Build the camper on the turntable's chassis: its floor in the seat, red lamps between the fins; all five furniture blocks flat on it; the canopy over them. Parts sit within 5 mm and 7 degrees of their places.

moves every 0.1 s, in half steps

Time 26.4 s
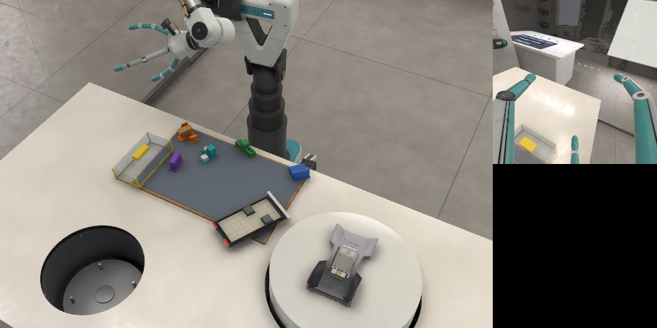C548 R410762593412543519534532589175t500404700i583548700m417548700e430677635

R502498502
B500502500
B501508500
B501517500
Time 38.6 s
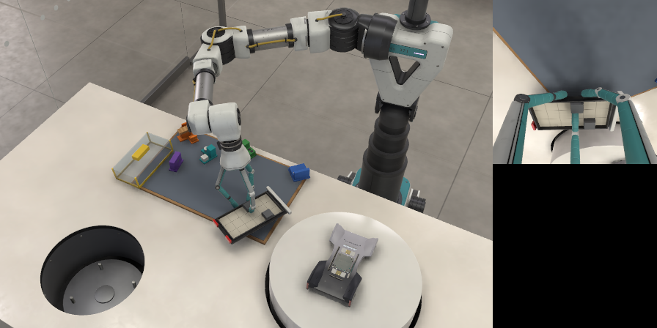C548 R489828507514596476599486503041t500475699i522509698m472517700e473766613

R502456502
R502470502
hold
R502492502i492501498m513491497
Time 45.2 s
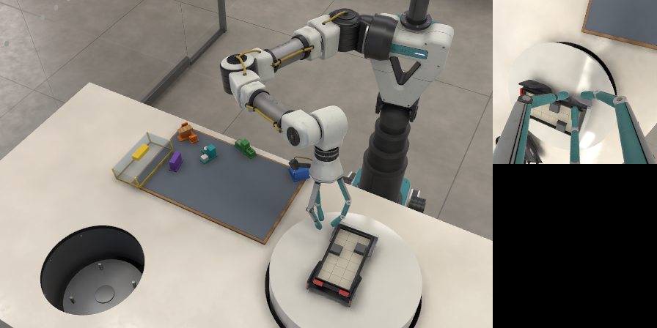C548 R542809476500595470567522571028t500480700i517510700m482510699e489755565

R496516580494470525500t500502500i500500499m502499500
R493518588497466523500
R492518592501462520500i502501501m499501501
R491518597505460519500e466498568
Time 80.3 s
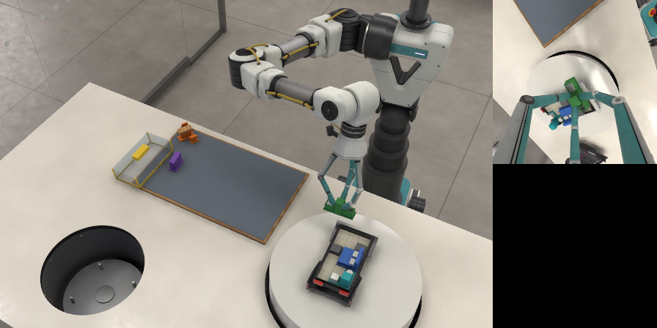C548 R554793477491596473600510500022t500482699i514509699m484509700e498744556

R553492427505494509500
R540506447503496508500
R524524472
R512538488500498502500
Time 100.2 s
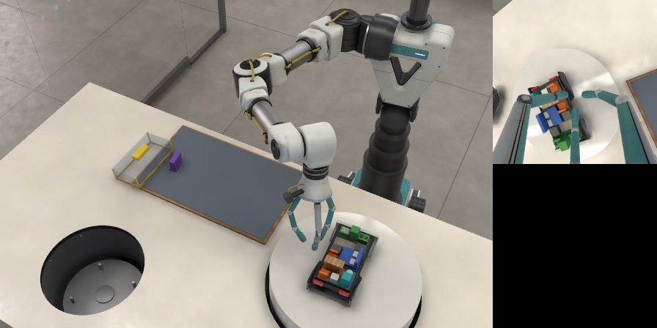C548 R531801457499596472489527596034t500477700i520512699m480512700e498751554

R420516599491488520500
R420518599495488519500
R420518597497488519500e437506605
R422518595501488518500e447504601
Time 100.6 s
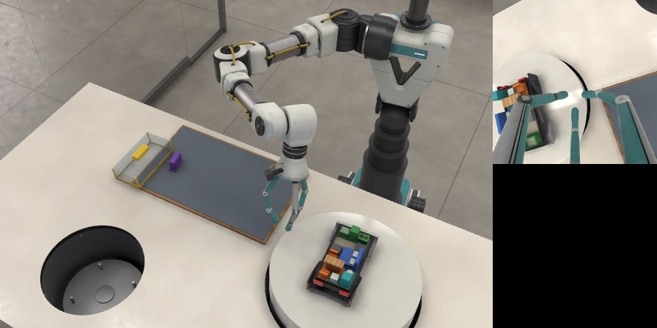C548 R515805474489594468478530593034t500477700i520512699m480512700e484753573

R422518595502488516500
R420518597506488515500
R418518598508486513500
R418516596510486513500
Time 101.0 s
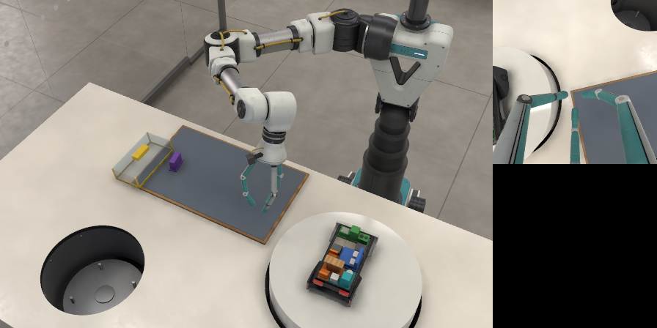C548 R501808489484594469469526592034t500477700i520512699m480512700e476755591

R420516595510488511500
R420516595510488511500
R420516595510488511500
R417516594510488511500
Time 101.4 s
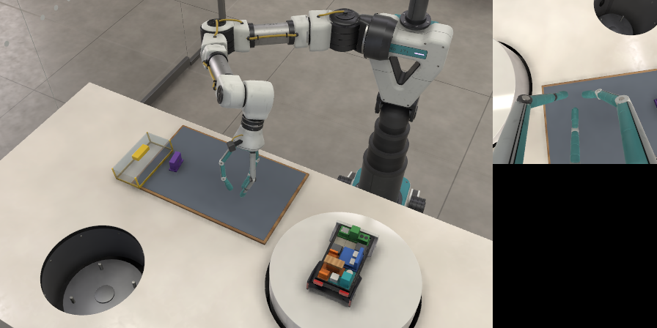C548 R484812509480594473460517590034t500477700i520512699m480512700e473756610

R417516594510488511500
R418518596510488511500
R418518596509486509500
R418516596507486507500
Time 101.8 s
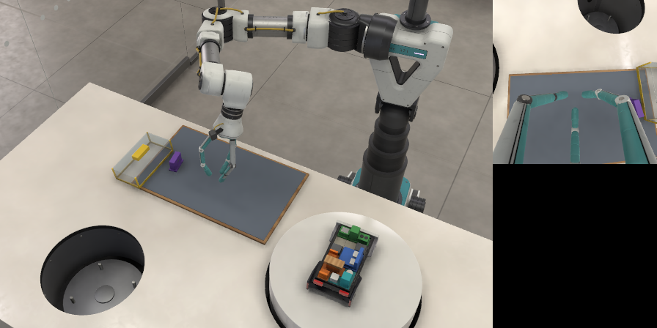C548 R468816526476594476451510587034t500477700i520512699m480512700e473758628

R418516596505486503500
R416516598502486500500
R416516598499486496500
R414516598495484495500
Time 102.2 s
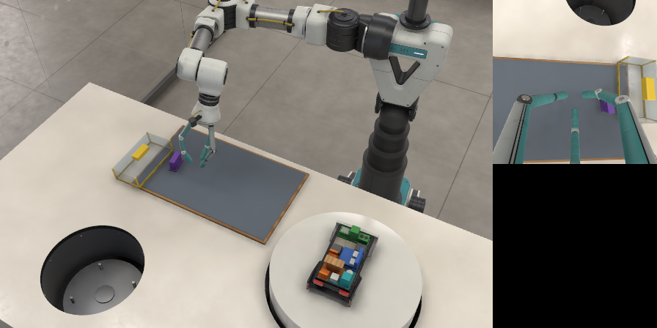C548 R452819543479595475444509582034t500477700i520512699m480512700e476758648

R416516598491484495500e538502599
R423514591489484496500e538502589
R433512579487486496500e533506568
R452508556489490496500
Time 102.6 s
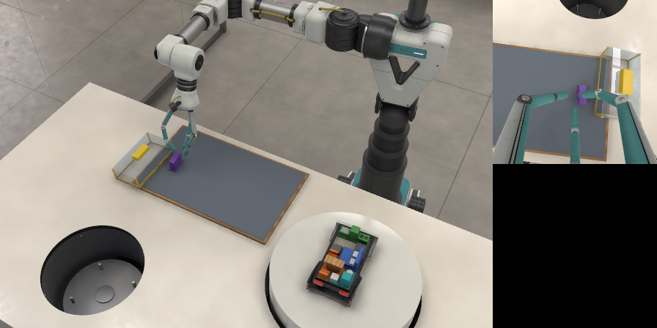C548 R438822558485593467437517575034t500477700i520512699m480512700e483759664

R469506537493494497500
R487502518
hold
hold
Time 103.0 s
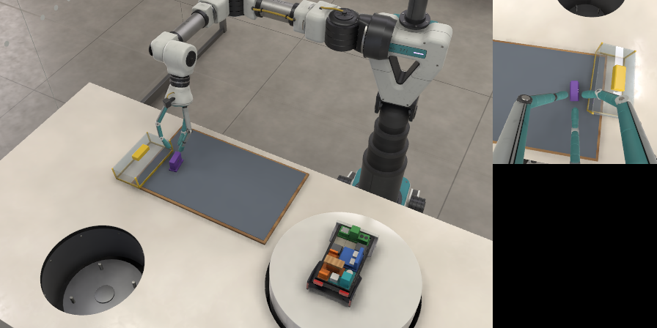C548 R435823562487593465435519574034t500477700i520512699m480512700e485759667

R504496501
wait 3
R504496499
hold
hold
R504502497
R503510495
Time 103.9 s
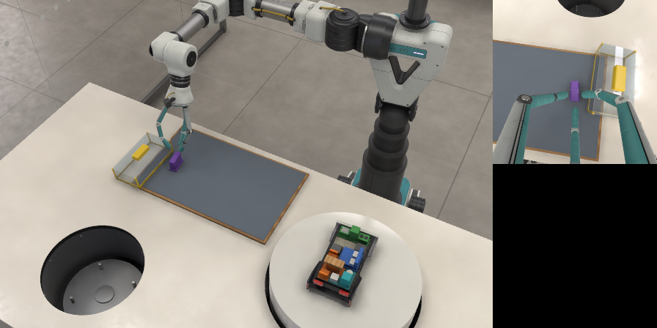C548 R436823561487593465435519574034t500477700i520512699m480512700e485759667

R501522494
R501530494
R501532496
R502532498t500504500i498499500m503498500
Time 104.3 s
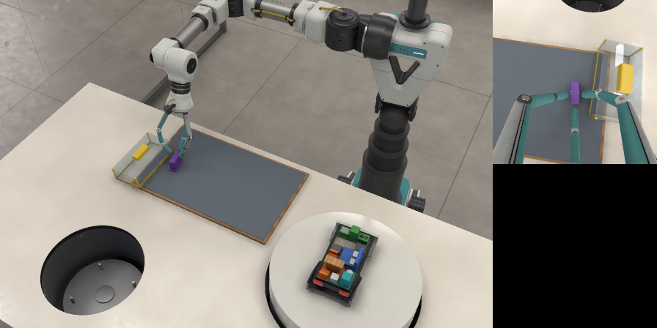C548 R435828560487593465436519574034t500477700i520512699m480512700e484759666

R502524500t500504499i496498499m504497499
R502514500t500505498i494497498m506496498
Rt500501500i499500500m501499500
Rt500499501i501500501
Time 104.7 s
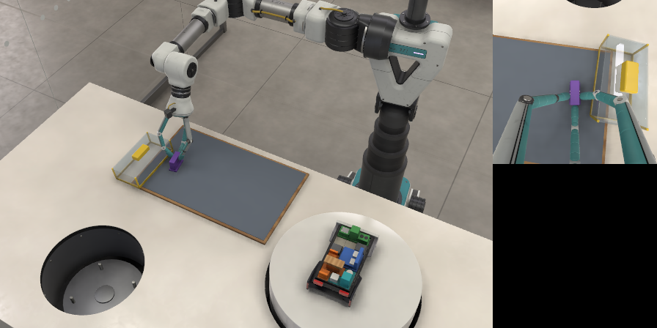C548 R435832560487593465435519574025t500481699i516510699m484509699e484759666

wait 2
Rt500503500i498499500m503499500
Rt500506500i496498500m504497500
Ri496498500m504497500
Rt500501500i496498500m505497500
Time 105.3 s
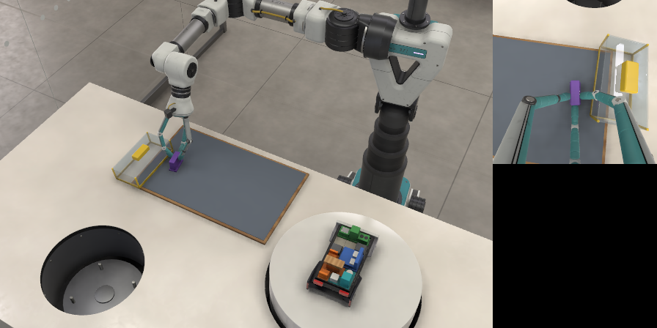C548 R435832560487593465435519574020t500484700i515509700m486508700e484759666

Rt500504498i495497498m505497498
Rt500505498
hold
Ri496496498
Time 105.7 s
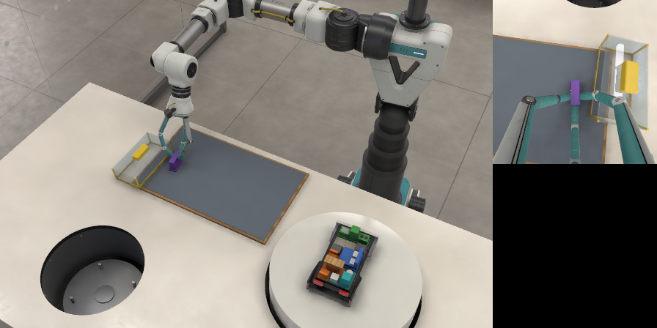C548 R435832560487593465435519574018t500485699i514509699m488507699e484759666

hold
R504490501
R504482501
R504468501
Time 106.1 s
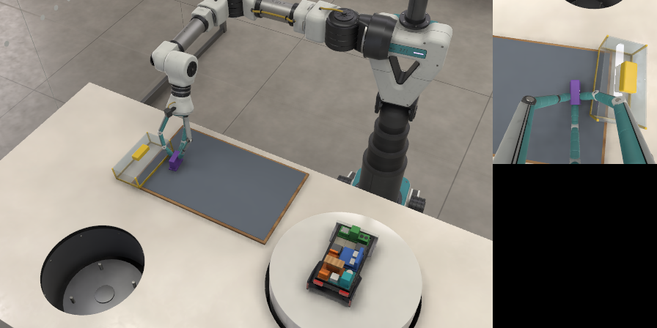C548 R435831560487593465436519574018t500485699i514508699m488507699e484759666

R504456499
R502446500
R502446500
R502456502
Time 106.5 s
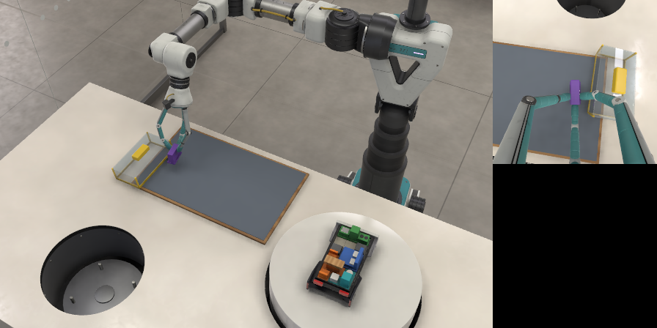C548 R435822560486593465435519574018t500485699i514508699m488507699e484758666

R504470501
R504484501
hold
hold
hold
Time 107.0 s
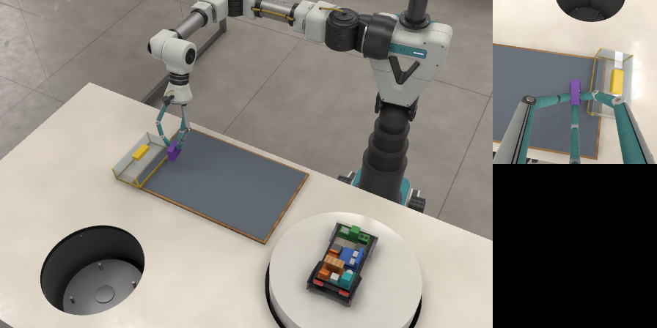C548 R435820560487593465435519574018t500485699i514508699m488507699e484758666

R511494492500498502500
R522492484503494504500
R543486465509488509500
R563482450514482512500
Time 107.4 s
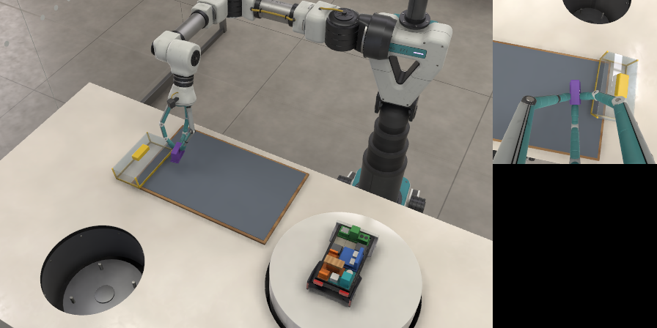C548 R440819556485593467431514571018t500485699i514508699m488507699e483758664

R582476431519476515500
R595474421519472517500
R602472415519468517500i496495499
R604472415515468518500
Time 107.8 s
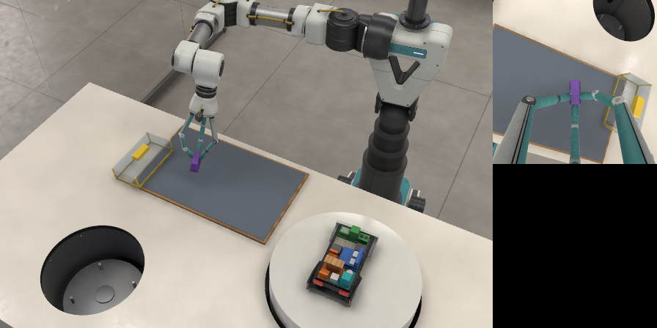C548 R456815543480595475419499559018t500485699i515508699m488507699e477758651

R605472417512468514500
R603472417508466513500e477492406
R603472417507466509500e482486410
R601472420505466509500
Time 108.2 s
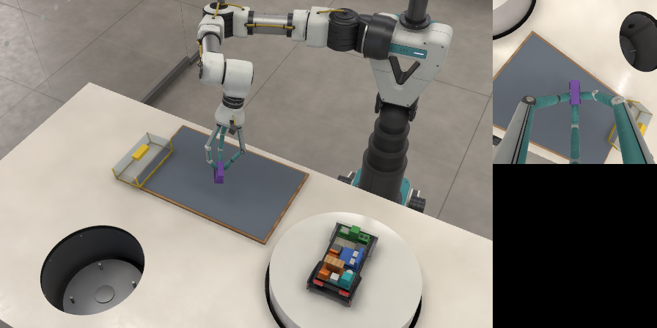C548 R474810527478594476409489540018t500485699i515508700m488507699e473757633

R601472420503466506500
R601474420503464504500
R601472420500464502500
R601472420500464502500
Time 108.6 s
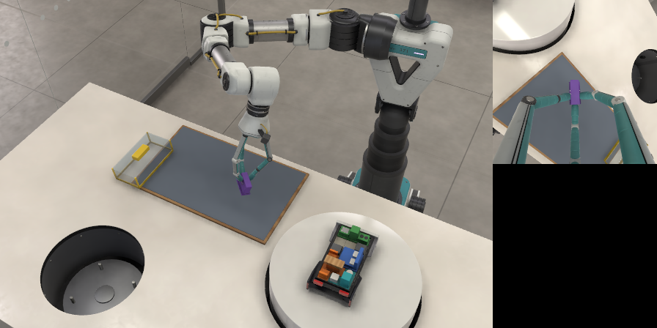C548 R492806512481594473403486519018t500485699i515508700m488507699e472755614

R601472418500464502500
R601472418500464502500e516484404
R601474418500464502500
R599472420500464500500
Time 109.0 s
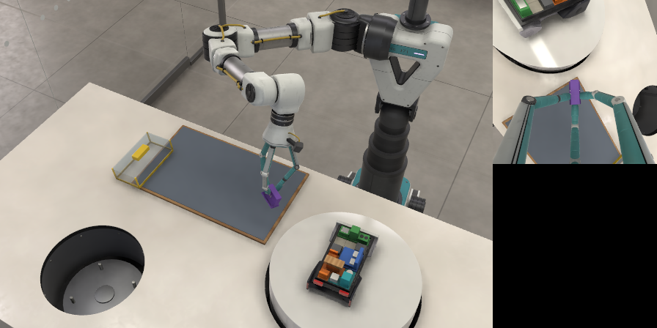C548 R510801497486594470401485497018t500485699i515508700m488507699e475752596

R599472420501464496500
R595472419502464490500i495496497m502498499
R593474419504462485500
R589474421505462481500
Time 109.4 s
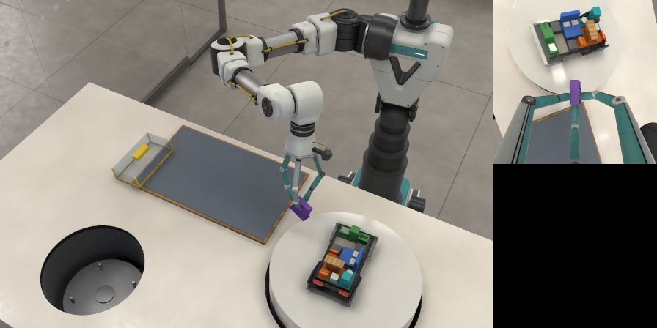C548 R528797482500596471404492474018t500485699i514508699m488507699e482750578

R586476426507464477500
R580476427506466473500
R574480432506468473500
R569486437506470473500
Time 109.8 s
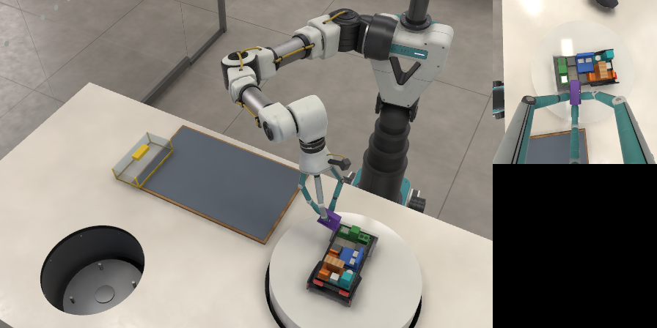C548 R543793469521595478412509454018t500485699i514508699m488507699e490752563

R557496449505474477500
R543510463503480481500
R527528480
R515538490499496494500
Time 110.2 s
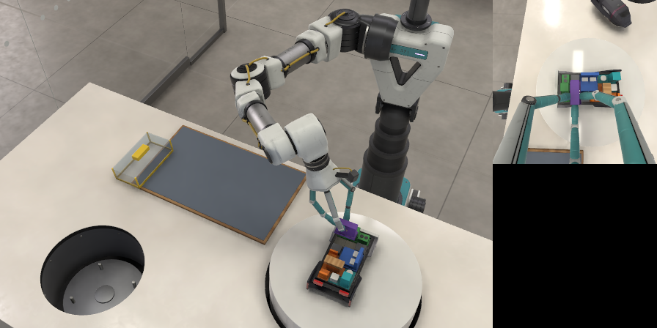C548 R551796463533593483419519445018t500485699i514508699m488507699e497755555

R506542497
R502538500
R502528502
R505518503
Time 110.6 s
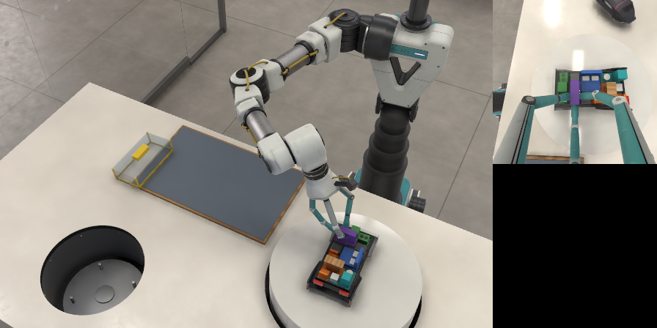C548 R551803463534593483419519445018t500485699i514508699m488507699e496760555

R504508501
hold
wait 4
R503496504
hold
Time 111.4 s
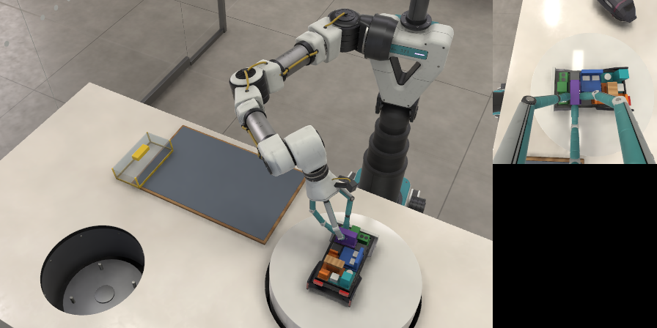C548 R551804463534593483419519445018t500485699i514508699m488507699e496760556

hold
R502498502
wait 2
R502500502502500500500i496496499
R502500502504500499500
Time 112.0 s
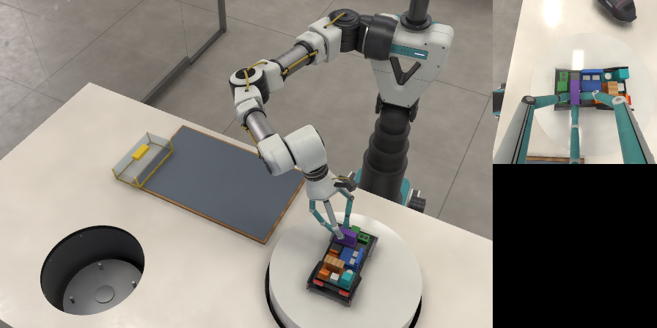C548 R551804463534593483419519445018t500485699i514508699m488507699e496760556

R502502500
R504502499504500499500
R504504501
R504508501
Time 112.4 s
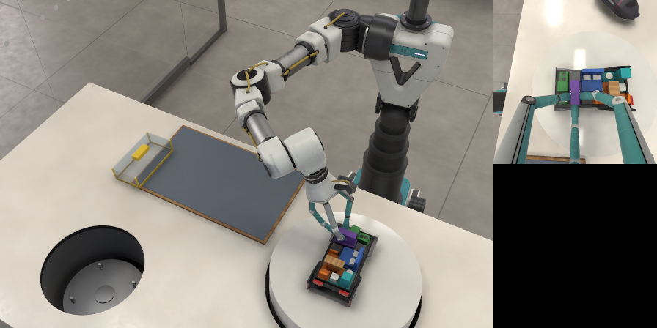C548 R551805463534593485419521445018t500485699i514508699m488507699e497761555

R502510502e498500502
R500510502
R502508502
R502508502
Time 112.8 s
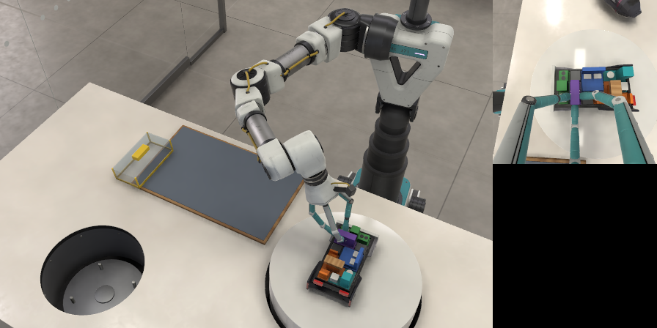C548 R551807463534593485419521445018t500485699i514508699m488507699e497761555

hold
hold
hold
Rt500503499i497496499m502498499
